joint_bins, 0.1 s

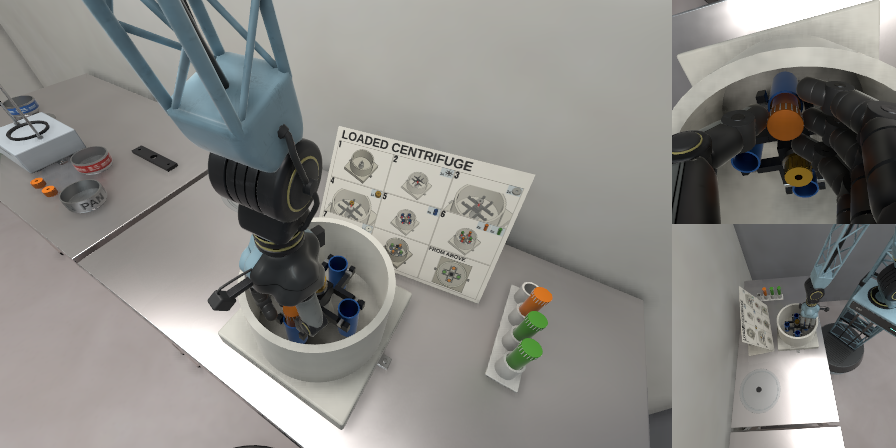R joints 42 22 2 142 -2 16 -69, 358 -256 176, -1 1 -100, 86 51 0, 29, tips 0 -26 176, 30 19 177, 0 27 179, -30 19 177. Torso joints 580. Camera 111 -277 640, 66 -13 -74, -18 -98 1

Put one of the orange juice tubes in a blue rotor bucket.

128 128 128 128 128 128 128 54 128 127 128 128 129 128 128 129 128 128 129 128 128
